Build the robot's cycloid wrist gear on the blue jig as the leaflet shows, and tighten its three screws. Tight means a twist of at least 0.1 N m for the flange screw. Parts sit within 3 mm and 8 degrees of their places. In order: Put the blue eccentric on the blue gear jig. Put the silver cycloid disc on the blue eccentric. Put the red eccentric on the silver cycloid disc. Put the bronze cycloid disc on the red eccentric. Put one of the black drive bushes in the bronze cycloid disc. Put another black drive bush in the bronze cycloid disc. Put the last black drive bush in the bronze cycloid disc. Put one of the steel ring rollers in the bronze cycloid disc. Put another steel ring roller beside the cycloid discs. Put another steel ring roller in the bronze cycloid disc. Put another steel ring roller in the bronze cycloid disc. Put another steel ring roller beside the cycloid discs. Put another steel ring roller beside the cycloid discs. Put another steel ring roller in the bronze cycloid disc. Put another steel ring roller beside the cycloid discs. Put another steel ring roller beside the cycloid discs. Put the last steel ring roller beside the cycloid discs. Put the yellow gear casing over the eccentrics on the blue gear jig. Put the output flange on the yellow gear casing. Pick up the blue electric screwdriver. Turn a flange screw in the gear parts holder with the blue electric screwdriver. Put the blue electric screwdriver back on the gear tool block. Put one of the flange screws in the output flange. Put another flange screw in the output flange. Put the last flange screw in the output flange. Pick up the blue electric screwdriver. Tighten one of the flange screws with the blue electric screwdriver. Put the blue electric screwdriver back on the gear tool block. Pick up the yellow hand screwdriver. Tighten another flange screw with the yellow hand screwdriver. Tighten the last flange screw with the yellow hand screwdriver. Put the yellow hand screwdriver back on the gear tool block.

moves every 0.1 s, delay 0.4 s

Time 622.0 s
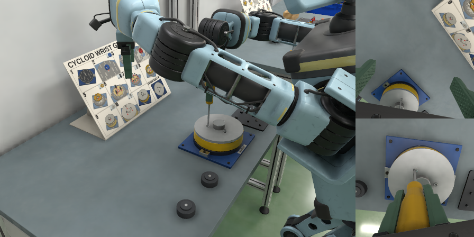C533 R523626477500600500509500600027e571585536 L461599472500600500492500600109e497559406

hold
hold
hold
R500503500
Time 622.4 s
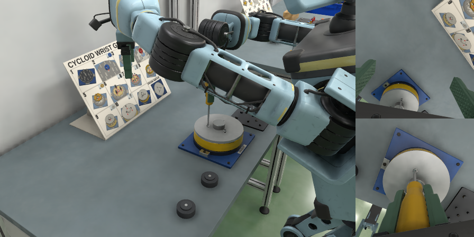C533 R523627477500600500487500599027e571586536 L461599472500600500492500600109e497559406

R500504500
R500506500
hold
R500506499500504500500
R500506500499508500500
R500506500499513500500
R500506500499518500500
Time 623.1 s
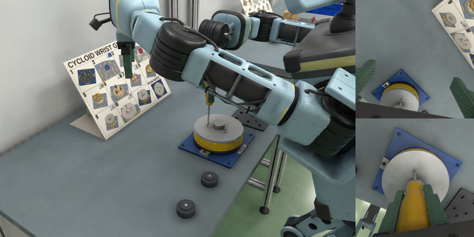C533 R523628477500600500487500599027e571586536 L461599472500600500492500600109e497559406

R500506498500523500500
R500506498500526500500
R500506499499528500500
R500506500498528500500
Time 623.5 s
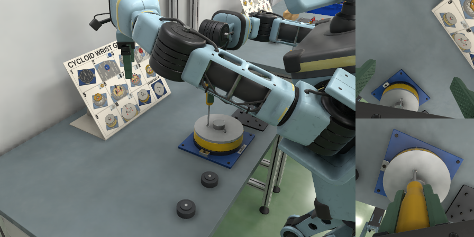C533 R523628477500600500501500600027e571586536 L461599472500600500492500600109e497559406

R499506500498525499500
R499506499499521499500
R500506498500513500500
R500506499499505500500
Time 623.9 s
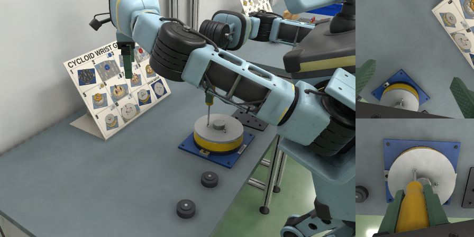C533 R523628477499600501539499592027e571586536 L461599472500600500492500600109e497559406

hold
hold
R500506500
R500509500
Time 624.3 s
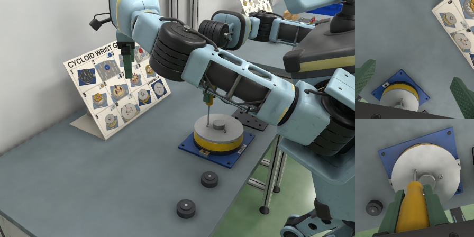C533 R523628477500600501560499580027e571586536 L461599472500600500492500600109e497559406

R500511500
R500513499
R500514499
R500515500
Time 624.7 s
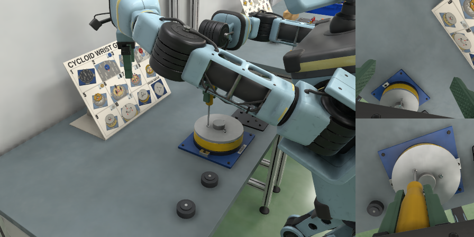C533 R523628477500600501561500580027e571586536 L461599472500600500492500600109e497559406

R499516500499501499500
R499515500499506499500
R500515499499512500500
R500515499499520500500
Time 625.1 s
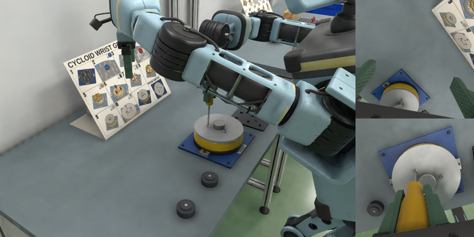C533 R523628477499600501561500580027e571586536 L461599472500600500492500600109e497559406

R499515499499525499500
R499515499499528499500
R500515500498528500500
R500515500498528500500
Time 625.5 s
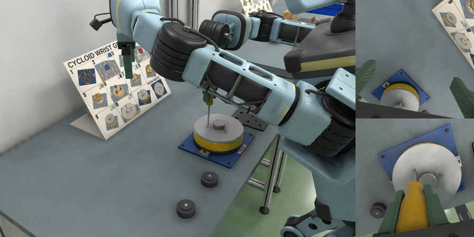C533 R523628477499600501570500571027e571586536 L461599472500600500492500600109e497559406

R499515500498529499500
R499515499499529499500
R499516499499528499500
R500515499499528500500
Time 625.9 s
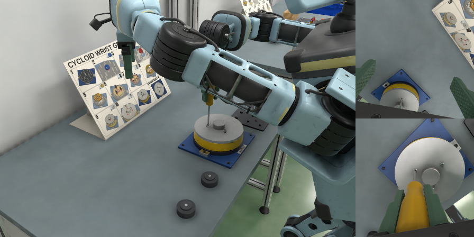C533 R523628477499600501592500538027e571586536 L461599472500600500492500600109e497559406

R500515500498529500500
R500515500498529500500
R499515501498528499500
R499516500499528499500
